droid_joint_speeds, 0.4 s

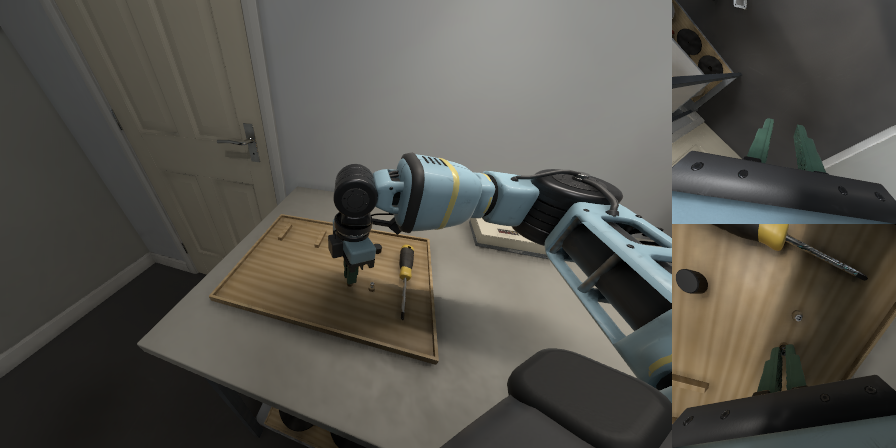R joints 122 45 -89 107 92 -91 -20, 500 -206 38, -1 0 -100, -99 13 1, 7. L joints 138 69 -100 78 94 -98 9, 518 537 105, -1 1 -100, 0 100 1, 30. Torso joints 353. Base. Head -25 36. Camera 212 -37 420, 73 -34 -59, -42 -91 0

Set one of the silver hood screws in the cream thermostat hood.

[0.19, 0.04, 0.17, -0.05, 0.21, -0.26, -0.09, 1.00, 0.00, 0.00, 0.00, 0.00, 0.00, 0.00, 0.00, 0.73, 0.000, 0.000, 0.000, 0.000, 0.00, 0.00]
